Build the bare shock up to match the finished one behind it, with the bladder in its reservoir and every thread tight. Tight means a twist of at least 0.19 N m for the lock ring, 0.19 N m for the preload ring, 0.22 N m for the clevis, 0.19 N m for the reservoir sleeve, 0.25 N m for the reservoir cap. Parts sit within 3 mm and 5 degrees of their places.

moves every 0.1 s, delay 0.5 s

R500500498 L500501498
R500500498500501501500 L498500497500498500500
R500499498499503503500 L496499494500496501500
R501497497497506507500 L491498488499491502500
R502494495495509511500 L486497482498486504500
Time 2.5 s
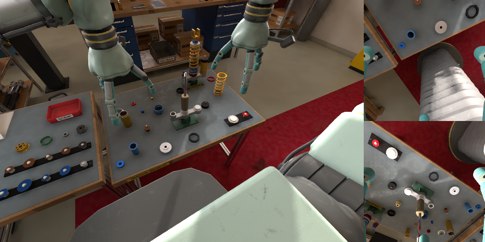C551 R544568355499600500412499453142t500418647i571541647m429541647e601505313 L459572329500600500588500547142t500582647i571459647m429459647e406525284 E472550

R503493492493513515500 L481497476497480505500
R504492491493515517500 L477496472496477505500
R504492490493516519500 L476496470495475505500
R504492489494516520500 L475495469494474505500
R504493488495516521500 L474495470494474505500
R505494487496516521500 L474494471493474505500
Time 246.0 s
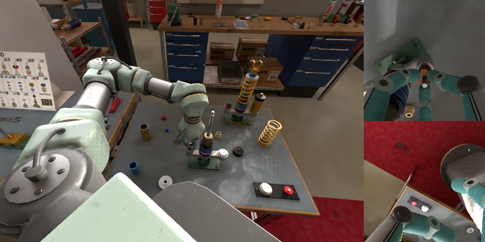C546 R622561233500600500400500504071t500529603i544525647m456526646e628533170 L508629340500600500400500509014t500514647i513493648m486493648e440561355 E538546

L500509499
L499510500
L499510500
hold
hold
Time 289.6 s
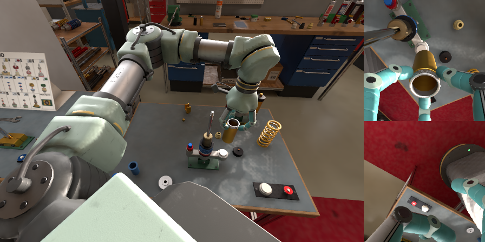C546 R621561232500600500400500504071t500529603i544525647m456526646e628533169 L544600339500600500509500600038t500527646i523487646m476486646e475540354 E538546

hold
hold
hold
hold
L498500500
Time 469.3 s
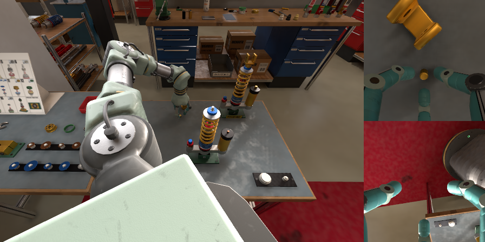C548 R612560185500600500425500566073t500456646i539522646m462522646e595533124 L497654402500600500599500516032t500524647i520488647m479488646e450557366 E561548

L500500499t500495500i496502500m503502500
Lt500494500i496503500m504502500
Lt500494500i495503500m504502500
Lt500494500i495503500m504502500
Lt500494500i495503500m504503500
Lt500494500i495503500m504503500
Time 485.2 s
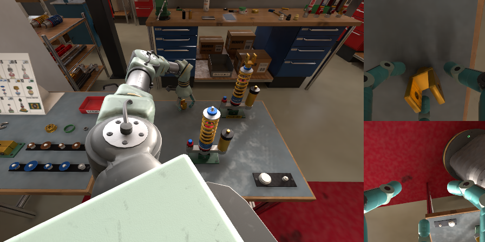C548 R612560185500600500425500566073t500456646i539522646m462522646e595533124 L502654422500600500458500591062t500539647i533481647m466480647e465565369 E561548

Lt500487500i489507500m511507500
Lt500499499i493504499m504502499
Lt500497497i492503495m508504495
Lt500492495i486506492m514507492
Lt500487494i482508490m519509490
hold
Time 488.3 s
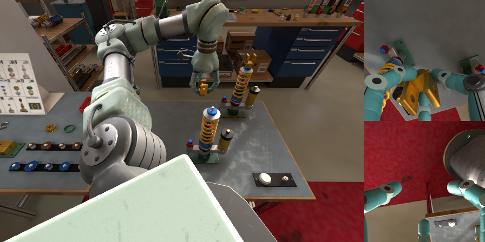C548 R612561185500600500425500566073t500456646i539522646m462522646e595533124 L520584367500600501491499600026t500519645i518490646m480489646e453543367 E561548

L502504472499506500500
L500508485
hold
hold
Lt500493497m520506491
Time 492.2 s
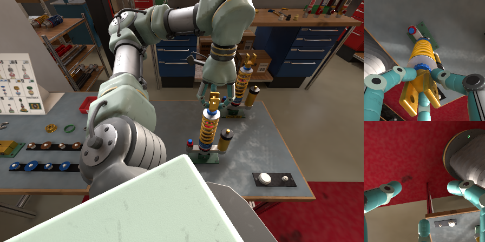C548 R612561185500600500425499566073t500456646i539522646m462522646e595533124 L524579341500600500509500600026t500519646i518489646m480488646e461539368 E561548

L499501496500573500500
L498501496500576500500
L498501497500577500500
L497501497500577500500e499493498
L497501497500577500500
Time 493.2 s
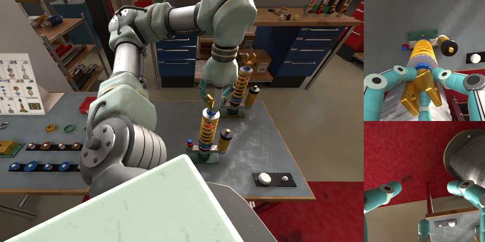C548 R611561185500600500425499566073t500456646i539522646m462522646e594533124 L525579340501600500598499520027t500520646i518490646m480490646e461537368 E561548

L497501502500577500500e499492498
L497501502500577500500
L498501502501577499500
L498501503501577499500
L499501503501577499500
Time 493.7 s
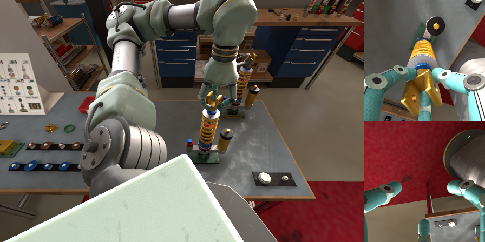C548 R612560185500600500425499566073t500456646i539522646m462522646e594533125 L524579339501600499569499428027t500521647i518490646m480490646e461535368 E561548

L500501503500577499500
L500501503500573500500t499493497m521502491
L501501503501554499500
L501501502501532499500
L502501502501514499500
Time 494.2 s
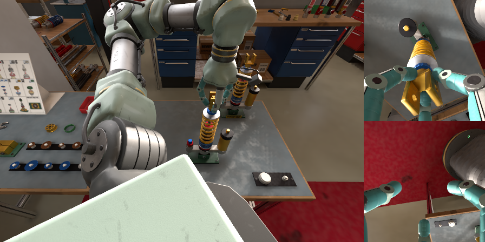C548 R612560185500600500425499566073t500456646i539522646m462522646e595533125 L524579339500600499475499403027t500521647i518491646m480490646e460534367 E561548

hold
hold
hold
L500501500500500500500
hold
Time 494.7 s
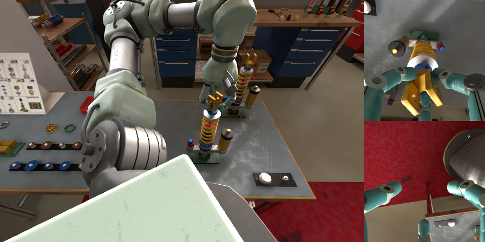C548 R612560185500600500425500566073t500456646i539522646m462522646e595533125 L523579339500600499415499447027t500521646i518491646m480490646e461533367 E561548

hold
hold
L499501499500500500500
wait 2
Lt499493497
Lt499493497
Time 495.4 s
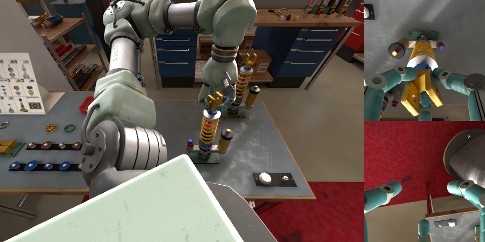C548 R612560185500600500425500566073t500456646i539522646m462522646e595533125 L523579339499600499414498449027t500521646i518491646m480490646e461533367 E561548

Lt499493497
Lt499494498m521502492
Lt499494498
Lt499494497
L500501500t500496499i489502496m511503496
L502501502501499499500t500499500i499500500m501500500
L503501503501498499500t500502500i501499500m499499500
L503501503501497499500t500503500i502499500m498498500
L502501502501487499500t500503500i502497500m497497500
L501500501500467500500t500506500i506495500m494496500
L499500500500447500500t500513499i513491500m490494500
L498500499500433500500t500514499i513491499m492495500
L498500499501428501500t500508500i507495500
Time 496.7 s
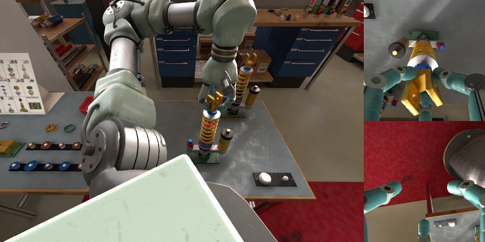C548 R612560185500600500425499566073t500456646i539522646m462522646e595533125 L523579339499600499415499447032t500524647i520490646m478489646e461533367 E561548

L498501499501426501500t500501500i501499500
L499501499500425501500
L500502500500425501500m500499500e503501501
L500501500500424501500t500499500
L499501500501424501500
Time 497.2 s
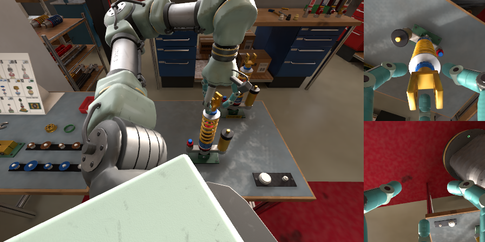C548 R612560185500600500425500566073t500456646i539522646m462522646e595533124 L524579339500600500462499407060t500539646i533481646m468483646e461534367 E561548

L499501500501425501500
L499501499501425501500
L499501499501425501500
L499501499501425501500
L499501500501425501500e501502501
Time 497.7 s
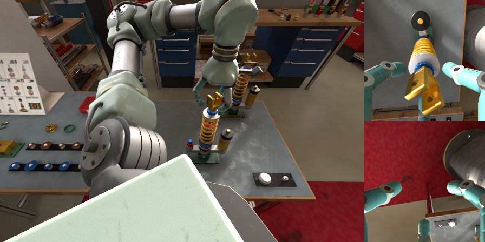C548 R612560185500600500425500566073t500456646i539522646m462522646e595533124 L524579339499600499549500413058t500537646i532481646m468482646e462535368 E561548

L499501500500425500500
L499501500500424500500
L499501500500424500500
L499501500501424501500
L499501499500425501500
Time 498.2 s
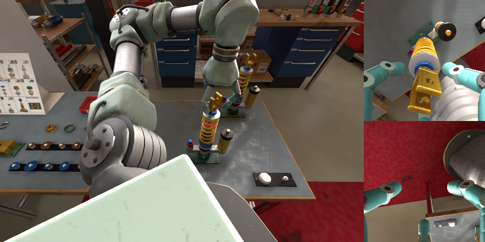C548 R612560185500600500425499566073t500456646i539522646m462522646e595533124 L524579339498600499600502504058t500537646i532481646m468481646e463537368 E561548

L499501499500425501500
L499502499500425501500
L498501499500425501500e503502500
L499501499500425501500
L499500499501425501500
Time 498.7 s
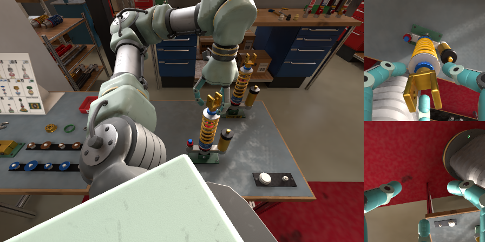C548 R612560185500600500425500566073t500456646i539522646m462522646e595533124 L525579340500600498551502586058t500537646i532481646m468481646e463539368 E561548

L499500499501424501500
L499501500500434501500
L499501500500455500500
hold
hold
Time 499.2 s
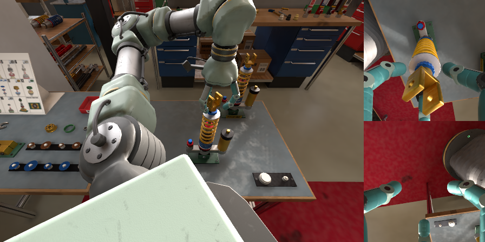C548 R612560185500600500425500566073t500456646i539522646m462522646e595533124 L524579340500600498455502589058t500537646i532481646m468481646e463541369 E561548

hold
hold
hold
L499501499500501500500t500493500i494504500m506504500
L499501499500502500500t500489500i490506500m510506500
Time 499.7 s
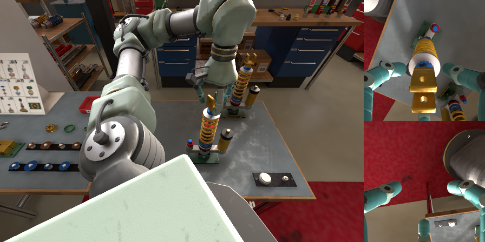C548 R612560185500600500425500566073t500456646i539522646m462522646e595533124 L524579340501600499413501549058t500537646i532481646m468481646e463543369 E561548

L499501499500503500500t500489500i490506500m510506500
L499501499500507500500t500489500i490506500m510506500
L499501499500525500500t500489500i490506500m510506500
L499500499500545500500t500488500m502501500
L499501499501562499500t500497498i495504497m507503497e499493499
L499501499501571499500t500493495i489509493m514506493
L499501499501574499500t500489492i484513489m520509489
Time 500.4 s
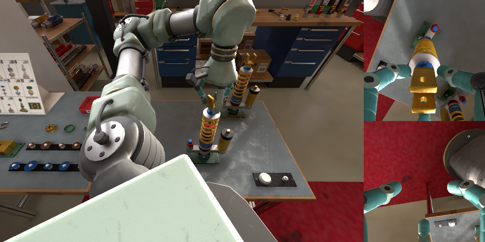C548 R612560185500600500425500566073t500456646i539522646m462522646e595533124 L524579340501600499414501551037t500526646i523487646m477487647e463543369 E561548

L499500499500575499500t500490495i486511492m517507492
L499500500500575499500t500489495i485511492m518507492
L498499500500575499500i486511492m517507492
L498499500501575498500
L499499501501575498500i486512492e498491498
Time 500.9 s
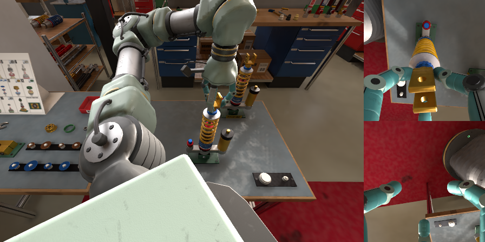C548 R612560185500600500425500566073t500456646i539522646m462522646e595533124 L524579340501600499452501588030t500522647i520487647m479489647e463541369 E561548

L499499501501575498500
L499499501501574498500
L499500501501574498500
L500500501501575498500
L500500500501575499500
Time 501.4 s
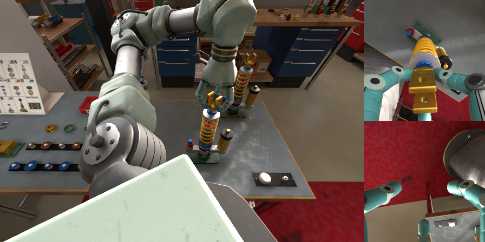C548 R612560185500600500425499566073t500456646i539522646m462522646e595533124 L524579339500600499548501588029t500521646i519487646m480489646e462540369 E561548

L500500500501575499500
L500500500500575499500
L500500500500575498500
L500500500500575498500e498493498
L501500500500575498500i487513492m517506492
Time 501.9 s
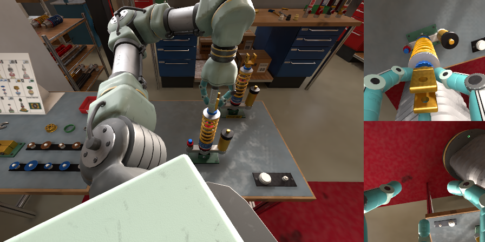C548 R612560185500600500425499566073t500456646i539522646m462522646e595533125 L524579339501600499600499508029t500521646i519488646m480489646e461538368 E561548

L501499500501575498500
L501499500501575499500
L501499500501575498500
L501499499500575499500
L501499499500575499500
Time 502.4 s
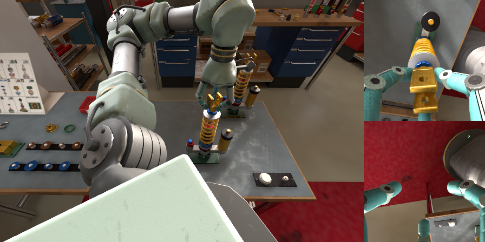C548 R612560185500600500425500566073t500456646i539522646m462522646e595533124 L524579339501600498553498415029t500521646i519488646m480489646e461536367 E561548

L501499499500571499500
L501499498500553499500
L501499498500532499500
hold
hold
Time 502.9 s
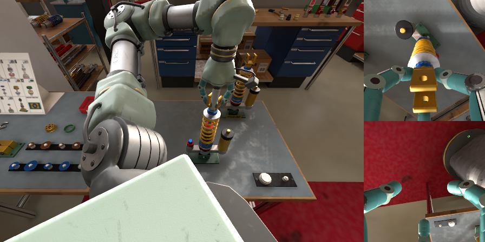C548 R612560185500600500425500566073t500456646i539522646m462522646e595533124 L523579339500600498467499406029t500522646i519488646m481489646e460535367 E561548

hold
hold
L500500498
hold
hold
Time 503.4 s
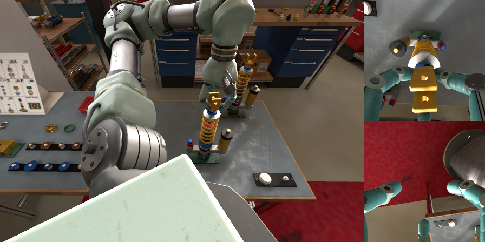C548 R612560185500600500425500566073t500456646i539522646m462522646e595533124 L524579340500600498416499445029t500522646i520489646m481489646e460535367 E561548

hold
L500500498500499500500t500490496i488510493m513505494
L500500498500497500500t500496499i495505498m506502498
L500500498500496500500t500501500i501500500m499500500
L500500498500492500500t500502500i502499500m498499500
L500500498500475500500t500503500i502499500m498499500
L500500499500454501500t500503500i503498500m497498500
L500500499500437501500t500510500i509495500m491495500
L500501500500429502500t500513499i510494500m489494500
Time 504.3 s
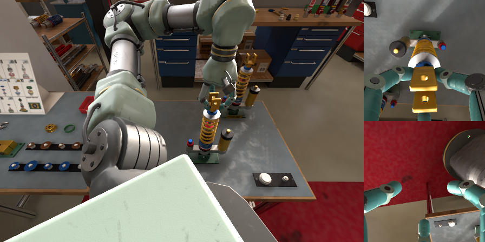C548 R612560185500600500425500566073t500456646i539522646m462522646e595533124 L524579340500600498416499445031t500523647i520488647m480488646e460535367 E561548

L500501500500426502500t500512499m492496500
L499501500500425502500t500505500i504498500
L498501499500424501500t500499500e502501500
L498501499500425501500
L499501499500425501500t500498500
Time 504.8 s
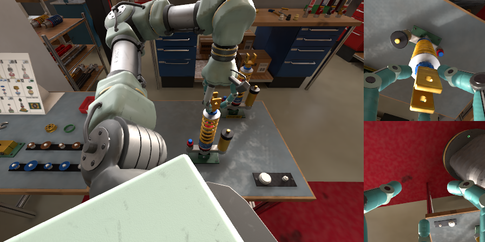C548 R612560185500600500425500566073t500456646i539522646m462522646e595533124 L524579340500600498449498414046t500532647i526485647m474485646e461535367 E561548

L499501499500425502500
L499501499500424502500
L499502499500424502500
L499501499500425501500
L499501499500425501500
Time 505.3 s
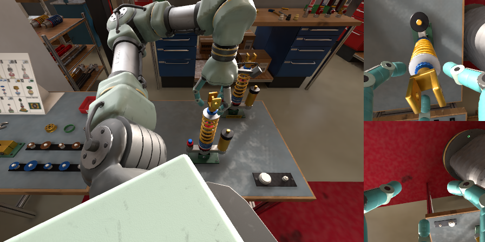C548 R612560185500600500425500566073t500456646i539522646m462522646e595533124 L524579339500600498545498411059t500538646i532482647m468482646e461537368 E561548

L498501499500425501500e500503501
L499501499500425502500
L499501499500425502500
L499501499500425502500
L500501500500424501500
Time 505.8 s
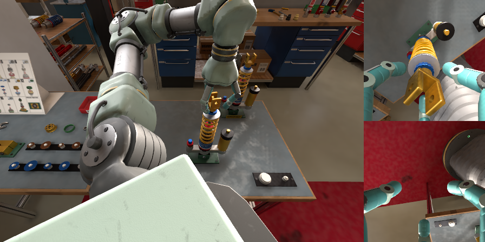C548 R612560185500600500425499566073t500456646i539522646m462522646e595533124 L524579339500600497599500489058t500537646i532482647m468482646e462538368 E561548

L499501500500424501500
L499500500500424501500e502500500
L499500499499425502500
L499500499499425502500
L499501499499425502500
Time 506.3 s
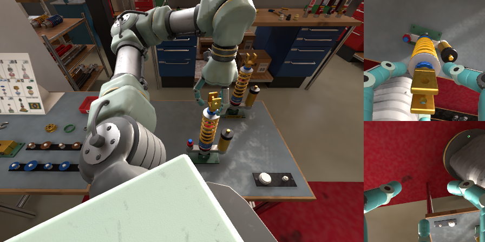C548 R612560185500600500425500566073t500456646i539522646m462522646e595533124 L525580340500600498555502584058t500537646i532482647m468482646e462541369 E561548

L499501499500425502500
L499501500500428501500
L499501500500447501500
hold
L499501499500487500500
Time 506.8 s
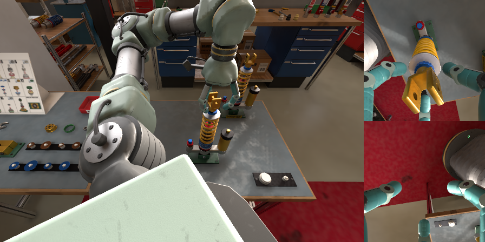C548 R612560185500600500425499566073t500456646i539522646m462522646e595533124 L524579340501600497468503595058t500537646i532482647m468482646e462541369 E561548

hold
hold
hold
L499501499500501500500t500497500i496502500m504502500
L499501499500502500500t500489500i489506500m510505500
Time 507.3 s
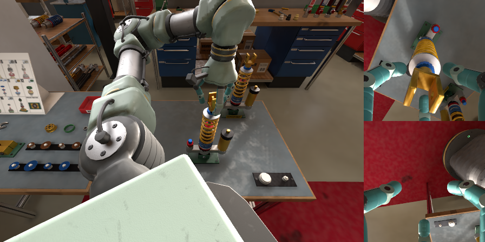C548 R612560185500600500425500566073t500456646i539522646m462522646e595533124 L524579340501600498412502547058t500537646i532482647m468482646e463543369 E561548

L498501500500503500500t500489500m510505500
L499500500500507500500t500489500i489506500m510506500
L499500500500525499500i489506500m510506500
L500500500501545499500t500502500i500501499m510506500
L500500500501563498500
L500501500501571498500t500492498i491506496m505503497
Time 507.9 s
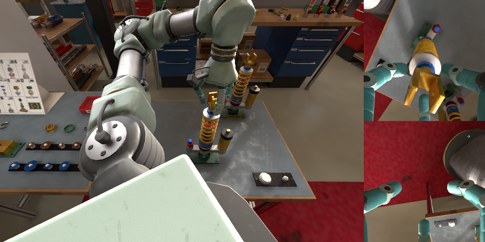C548 R612560185500600500425500566073t500456646i539522646m462522646e595533124 L524579340501600498412502547045t500531646i526485647m473485647e463544369 E561548

L499501500501574498500t500486496i484509494m508504495
L498501500501575498500t500485495i483510493m508505494
L499501500501576498500t500487495i483511492m511508493e499490498
L500500500501576498500t500488495i482511491m514510491
L501500500501575498500t500487495i481512491m517511490
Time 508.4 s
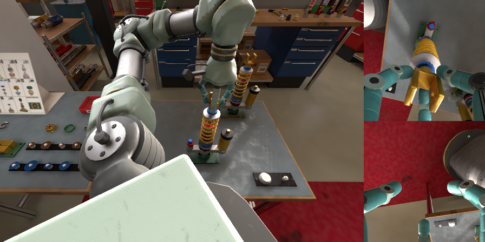C548 R612560185500600500425499566073t500456646i539522646m462522646e595533125 L524579340501600498442502581035t500529647i523486647m483490648e463543369 E561548

L501500500501575498500i482511491
L501500500501575498500m516511491
L501500500501576497500
L500500499501576497500
L500500499501576497500
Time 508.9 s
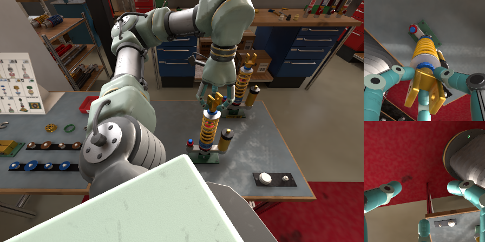C548 R612560185500600500425500566073t500456646i539522646m462522646e595533125 L524579340501600498536502593030t500524646i520488647m482489646e462540369 E561548

L500500499501576498500
L500500499501576498500
L500500498500575498500i482509492
L500500498500575498500e500491498
L499500498500575498500
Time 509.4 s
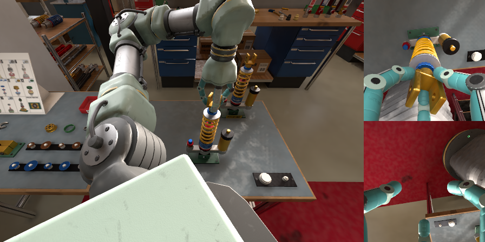C548 R612560185500600500425500566073t500456646i539522646m462522646e595533124 L524579339501600498598499520029t500523646i519488647m482489646e461539368 E561548

L499500497501576498500
L499500497501576498500
L499500497501576499500
L498500498501575499500
L498500498500575499500
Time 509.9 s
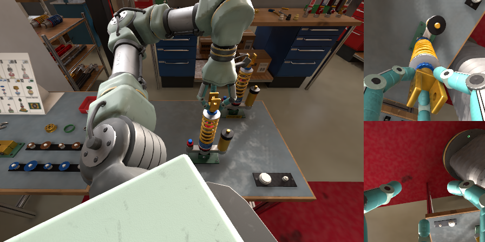C548 R612560185500600500425500566073t500456646i539522646m462522646e595533124 L524579339501600497570497428029t500523646i519488647m481489646e460537368 E561548

L498500498500575498500
L498500499500572498500i483508492m517512490
L498500499500553499500
L498500500500531499500
L498500500500513500500
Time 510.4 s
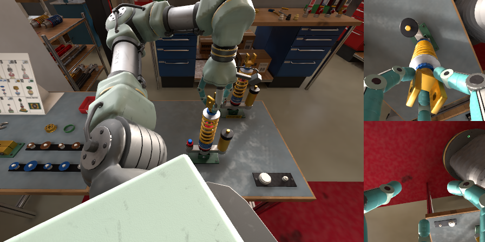C548 R612560185500600500425500566073t500456646i539522646m462522646e594533124 L524580339501600498487498401029t500523646i519488647m481489646e460536367 E561548

hold
hold
hold
L498500500500498500500t500491496i487506494m513509493
L498501500t500497499i495502498m504503498
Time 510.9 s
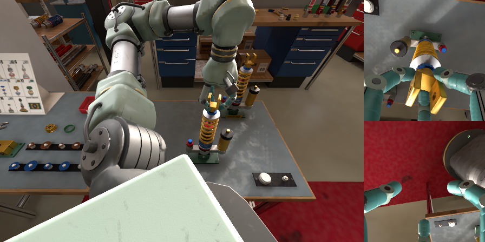C548 R612560185500600500425499566073t500456646i539522646m462522646e594533124 L524580339501600498417499445029t500523646i519488647m481489646e460536367 E561548

L498501501500497500500t500501500i501500500m499500500
L498501501500493500500t500502500i502499500m498499500
L499501501500475501500t500503500i502498500m498499500
L499501500500454501500t500504500i503498500m496498500e502498500
L499501500500437502500t500512500i511493499m489494500
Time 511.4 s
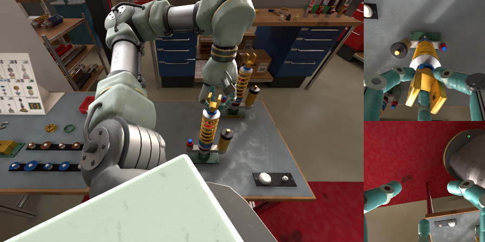C548 R612560185500600500425499566073t500456646i539522646m462522646e594533124 L524580339501600498416499446029t500524646i519488647m481489646e460536367 E561548

L500501499499428502500t500510500i510494499m489494500
L499501499499426502500t500506500i508496500m490495500
L499501500499425502500i503499500m496498500
L499501500500425502500
L498501500500425502500m501500500
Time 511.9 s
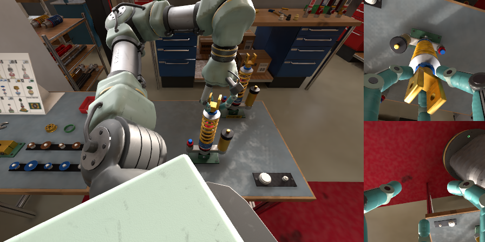C548 R612560185500600500425500566073t500456646i539522646m462522646e595533124 L524580339500600498434499425039t500528647i523486647m477487647e460536367 E561548

L498500499500425502500
L498501499500425502500e502500500
L499500499500424502500
L499501499500424502500
L499501499500424501500
